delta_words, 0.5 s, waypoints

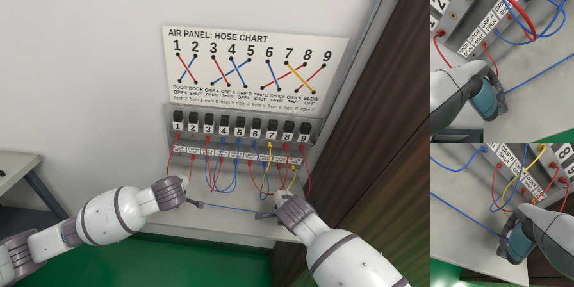R 282 687 422, 18 98 4, 20 -7 98, 0, tips 25 44 133, 27 70 136, 9 56 78. L -120 689 488, -16 98 8, -7 7 -100, 0, tips 24 -44 133, 27 -72 136, 8 -56 80. Base. Camera 708, 3 63 78, 100 -4 0

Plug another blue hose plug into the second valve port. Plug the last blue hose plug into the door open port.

R down 20t501507497i501493496m500500500 L right 0t501497499i501503498m500500500 B500500500
